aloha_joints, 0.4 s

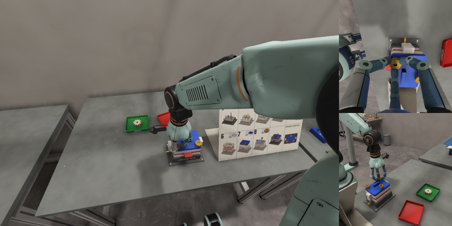R joints -12 0 120 -3 50 49, 348 75 127, -1 0 -100, 82 -58 -1, 20, tips 0 -19 146, 15 9 146, -17 7 146. Torso joints 187. Base. Camera 56 189 619, 69 -19 -70, -27 -96 0
[-0.210, 0.003, 2.088, -0.047, 0.876, 0.851, 0.14, 0.000, -0.019, 0.146, 0.015, 0.009, 0.146, -0.017, 0.007, 0.146, 0.187, 0.000, 0.000, 0.000]

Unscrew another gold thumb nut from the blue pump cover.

[-0.213, 0.003, 2.085, -0.054, 0.879, -0.093, 0.04, 0.000, -0.001, 0.138, -0.005, -0.006, 0.133, 0.006, 0.000, 0.133, 0.187, 0.000, 0.000, 0.000]
